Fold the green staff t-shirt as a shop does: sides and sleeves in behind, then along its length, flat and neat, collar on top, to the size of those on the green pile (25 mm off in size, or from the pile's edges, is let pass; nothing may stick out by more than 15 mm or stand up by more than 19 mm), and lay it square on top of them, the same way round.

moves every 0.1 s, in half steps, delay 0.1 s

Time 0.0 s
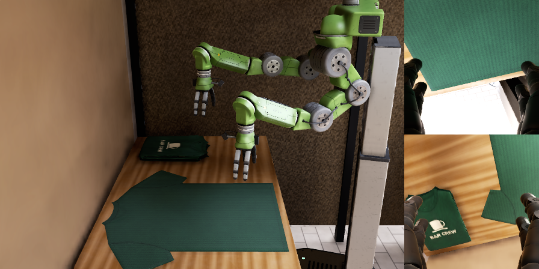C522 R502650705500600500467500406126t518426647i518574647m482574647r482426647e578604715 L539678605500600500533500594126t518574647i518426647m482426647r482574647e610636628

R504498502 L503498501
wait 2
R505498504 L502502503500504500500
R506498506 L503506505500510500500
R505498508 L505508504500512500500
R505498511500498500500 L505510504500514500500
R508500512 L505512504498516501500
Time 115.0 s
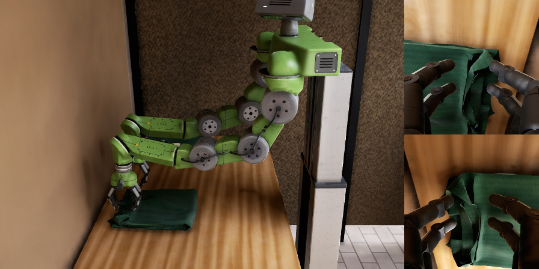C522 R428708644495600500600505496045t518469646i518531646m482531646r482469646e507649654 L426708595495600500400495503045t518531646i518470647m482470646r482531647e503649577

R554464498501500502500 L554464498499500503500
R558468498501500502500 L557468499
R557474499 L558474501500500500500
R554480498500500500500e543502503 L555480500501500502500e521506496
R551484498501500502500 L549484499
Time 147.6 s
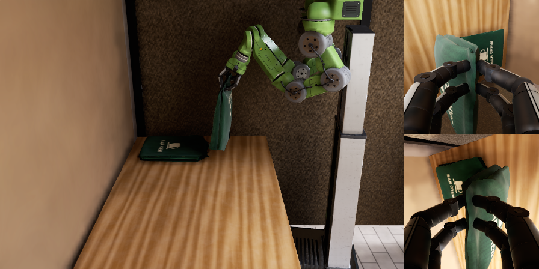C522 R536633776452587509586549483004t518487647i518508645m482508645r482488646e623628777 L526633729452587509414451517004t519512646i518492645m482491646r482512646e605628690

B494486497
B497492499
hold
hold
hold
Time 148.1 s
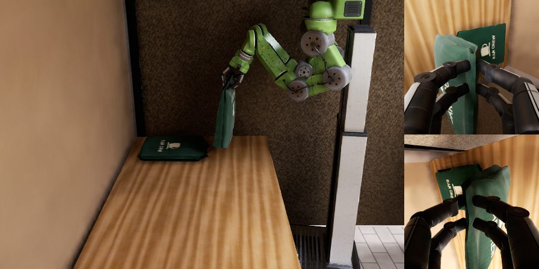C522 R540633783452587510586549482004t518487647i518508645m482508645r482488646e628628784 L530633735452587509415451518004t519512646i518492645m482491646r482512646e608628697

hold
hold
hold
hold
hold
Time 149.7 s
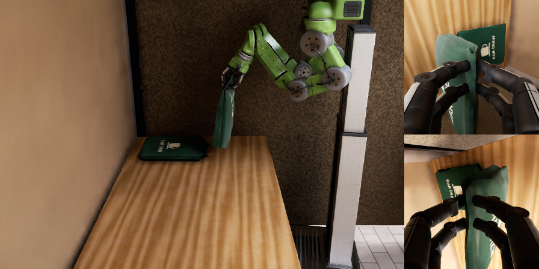C522 R540633783452587510586549483004t518487647i518508645m482508645r482488646e628628784 L530633735452587509414451518004t519512646i518492645m482491646r482512646e608628697

hold
hold
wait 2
R504500502 L504500502
R503502505500498500500 L508502505500498500500
R503502505 L509502506
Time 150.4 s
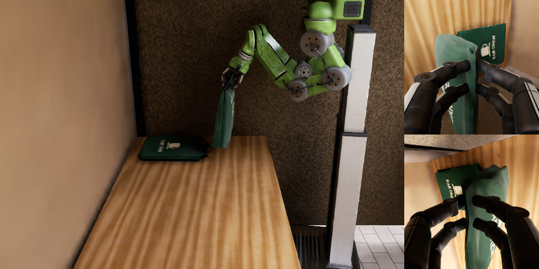C522 R540633783452587510586549483004t518487647i518508645m482508645r482488646e628628784 L530633735452587509414451517004t519512646i518492645m482491646r482512646e608628697

R503502508499498498500 L509502506499498498500
R503504508499496498500 L507504507499498498500
R503504508 L507506507497496499500
R502506511498498501500 L507506507
R502506511497496499500 L508506509500496500500
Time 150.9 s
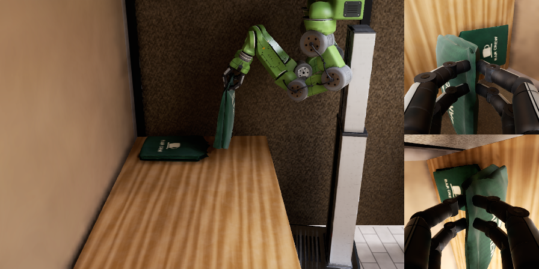C522 R540634785453588508587548485004t518487647i518508645m482508645r482488646e628629784 L531634737453588507413452516004t519512646i518492645m482491646r482512646e609628698

R501506509499496498500 L508508509499496498500
R501508509499496498500 L508508509499496498500
R499508510497496499500 L508508509499496498500
R499510510497494499500 L507510507499496498500
R498510508499494498500 L504510507499494498500
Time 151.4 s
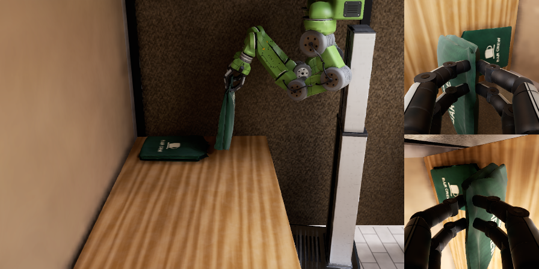C522 R539637788454589504588546487004t519487647i518508645m482508645r482488646e628630785 L533637740454589504412454512004t519512646i518492645m482491646r482512646e609628698

R495510508499496498500 L504512507499494498500
R495512508502496499500 L504512507499496498500
R495514508502496499500 L502512506501496497500
R493514507501496497500 L500514507
R490514507501496497500 L499514506503498498500
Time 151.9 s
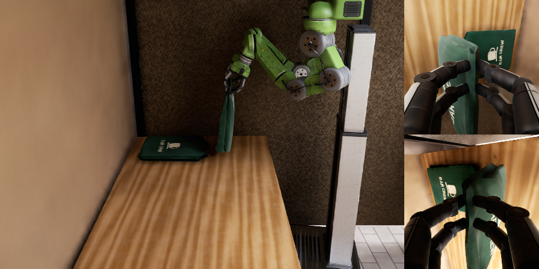C522 R538641790456590501589544491004t519487647i518508645m482508645r482488646e627631786 L533641742456590501411456509004t519512646i518492646m482491646r482512646e609628699

R490516507503496498500 L496516505503496498500
R489516505 L493516504
R488516503502498499500 L493516504501498497500
R486516504501498497500 L491516501501498497500
R483516504499500496500 L487516502501498497500
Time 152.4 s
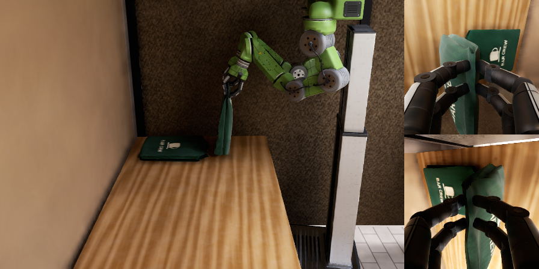C522 R534646792458591502591542495004t519487647i518508645m482508645r482488646e624632786 L531646744458591502409458506004t519512646i518492646m482491646r482511646e608630700

R481516500501500497500 L482516502501500497500
R481516500501500497500 L481516500499500496500
R478516500501500497500 L480516499
R478516500501500497500 L478516500501500497500
R480514499501498497500 L478516500501500497500
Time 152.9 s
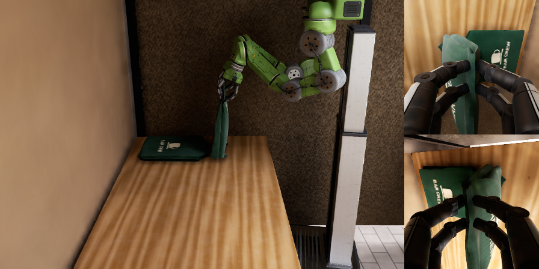C522 R528651792462592502592538495004t519487647i518508645m482508645r482488646e619632787 L526651744462592501408462505004t519512646i518492646m482491646r482511646e604630702

R481514500501498497500 L478514500501500497500
R481514500501500497500 L480514499501500497500
R483512499e477508501 L483514499501500497500e491498504
R486512500499500498500e488508500 L484514501e484504505
R486512500 L486512500501500497500
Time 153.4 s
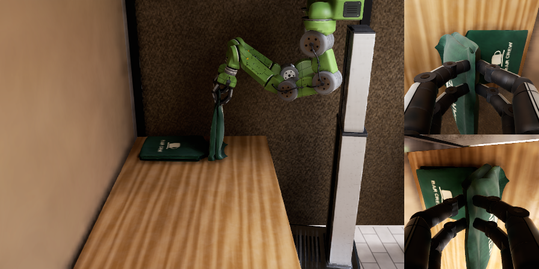C522 R522656792465594502593535495004t519487647i518508645m482508645r482488646e613633787 L520656744465594501407465505004t519512646i518492646m482491646r482511646e599630704

R486510500501500497500 L486510500
R486512500 L487510499
R486510500499500498500 L487510499501500497500
R488510500499500498500 L487510499
R490508499 L488508500
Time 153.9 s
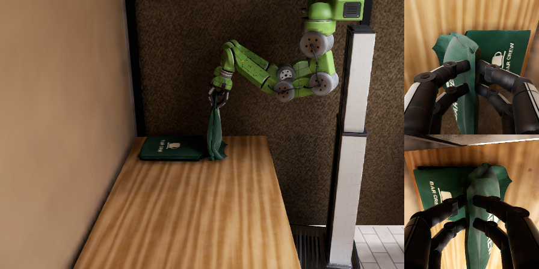C522 R517659793467594501594533495004t519487647i518508645m482508645r482488646e609632787 L515659744467594502406467505004t519512646i518492646m482491646r482511646e596631705

R490508499502500499500 L490508499499500498500
R492506498 L492506498
R493506500499500498500 L493506500
R494506499 L494506499
R494504499 L494504499502498499500
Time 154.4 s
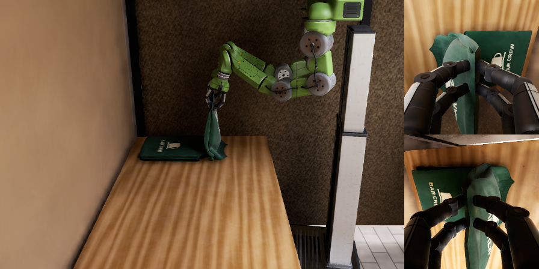C522 R514662793469595501595531495004t519487647i518508645m482508645r482488646e605632787 L512662745468595501405468506004t519512646i518491646m482491646r482511646e593631706

R496502501 L494504499
L499502498500500500500
R502500499
hold
L503496501
